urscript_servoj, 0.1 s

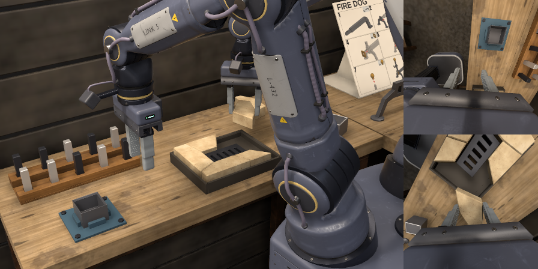R joints -32 44 -8 86 -14 60 85, 481 -14 99, 0 0 -100, 77 64 0, 55. L joints 12 2 -4 110 -21 64 -104, 350 361 163, 0 0 -100, 100 -10 0, 50. Torso joints 455. Base. Camera -380 748 644, 71 -52 -47, -60 -80 -3
servoj([-0.5630, 0.7609, -0.1361, 1.5096, -0.2491, 1.0478, 1.4762]) # right
rq_move(127) # right
servoj([0.2175, 0.0287, -0.0782, 1.9150, -0.3707, 1.1156, -1.8129]) # left
rq_move(140) # left
set_torso([0.455])
set_base([0.000, 0.000, 0.0000])

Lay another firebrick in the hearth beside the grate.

servoj([-0.6117, 0.7793, -0.1739, 1.4922, -0.2175, 1.0455, 1.6346]) # right
rq_move(155) # right
set_base([0.000, 0.000, -0.0001])
